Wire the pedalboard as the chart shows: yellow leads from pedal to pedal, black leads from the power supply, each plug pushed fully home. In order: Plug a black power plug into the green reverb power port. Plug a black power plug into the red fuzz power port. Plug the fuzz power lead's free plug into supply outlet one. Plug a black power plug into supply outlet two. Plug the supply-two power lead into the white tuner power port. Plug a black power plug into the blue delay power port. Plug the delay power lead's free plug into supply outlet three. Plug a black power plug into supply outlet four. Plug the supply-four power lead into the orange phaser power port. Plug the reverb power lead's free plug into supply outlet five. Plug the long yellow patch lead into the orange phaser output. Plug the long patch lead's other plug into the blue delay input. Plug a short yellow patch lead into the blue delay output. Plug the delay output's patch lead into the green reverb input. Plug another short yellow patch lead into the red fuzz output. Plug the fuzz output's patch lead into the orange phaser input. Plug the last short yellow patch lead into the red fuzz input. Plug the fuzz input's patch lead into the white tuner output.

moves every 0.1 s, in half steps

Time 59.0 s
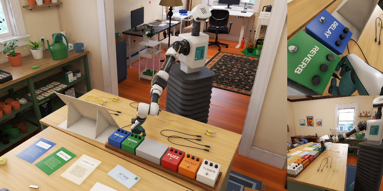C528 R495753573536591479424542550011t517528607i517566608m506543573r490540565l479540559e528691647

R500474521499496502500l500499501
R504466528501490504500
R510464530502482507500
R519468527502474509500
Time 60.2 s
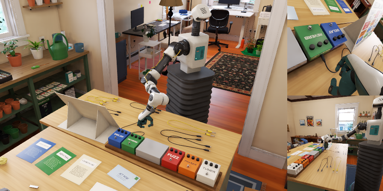C528 R506742586524597497403524505012t517528607i517566608m506543574r490540566l479539559e511696668

R535510515496464507500
R535512515496464507500
R536510513496464507500
R536512513496464505500
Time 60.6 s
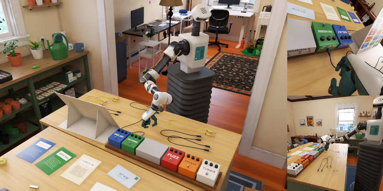C528 R512744589519598500404519480012t517528607i517566608m506543574r490540566l479539559e508698673

R538512513496464505500
R538510513496464507500
R540510514496462507500
R538512513496464507500
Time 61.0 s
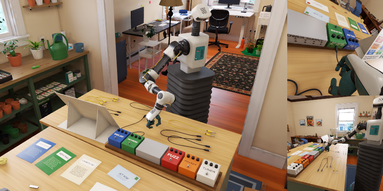C528 R518745591515599502410515459012t517528607i517566608m506543574r490540566l479539559e508701679

R538512513496464507500
R538512513496464507500
R537512515496464505500
R538512513496464505500
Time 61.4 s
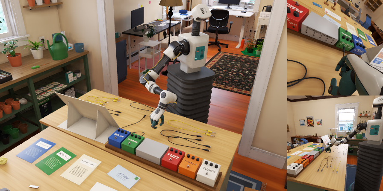C528 R526748594509600502424509435012t517528607i517566608m506543574r490540566l479539559e508703684

R538512513496464507500
R538512513496464507500
R538510513496464507500
R536510513496464507500
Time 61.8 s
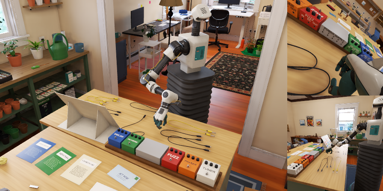C528 R532749596505600501440504420012t517528607i517566608m506543574r490540566l479539559e509706689

R534510512496466505500
R530510511498472506500
R523508507499480504500
R516506503499488502500
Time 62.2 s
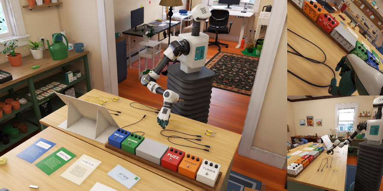C528 R538751599500600500459500409012t517528607i517566608m506543574r490540566l479539559e511709693

R508504500
R504502501500498500500
R502502501
hold
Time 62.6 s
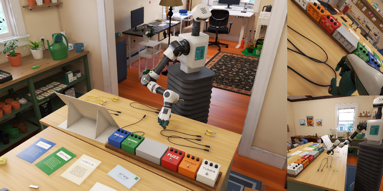C528 R538751599500600500462500408012t517528607i517566608m506543574r490540566l479539559e510709694

hold
hold
R504502499
R505504497
hold
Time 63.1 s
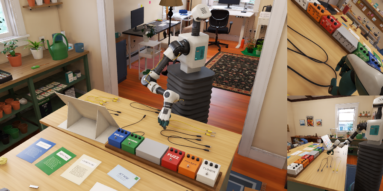C528 R539751599500600500462500408012t517528607i517566608m506543574r490540566l479539559e511709694

hold
hold
B502501500
B508505500
B516511500
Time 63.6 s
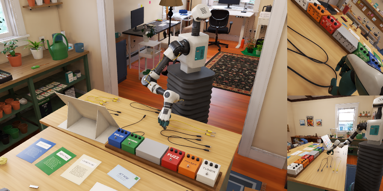C528 R539751599500600500462500408012t517528607i517566608m506543574r490540566l479539559e512710693

B525517500
B533523501
B540527501
B545531500
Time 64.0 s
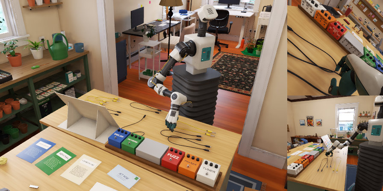C528 R551751592500600500462500408012t517528607i517566608m506543574r490540566l479539559e527711685

B549534500
B552536500
B553536501
B552535501
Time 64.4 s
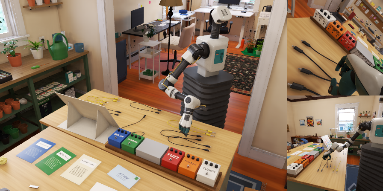C528 R575751578500600500462500408012t517528607i517566608m506543574r490540566l479539559e547710673

B549533501
R500502500 B546531500
B541528500
B534523500
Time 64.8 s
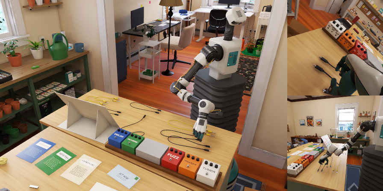C528 R593752567500600500462500408012t517528607i517566608m506543574r490540566l479539559e567709661

B527518500
B518513500
B509506500
hold
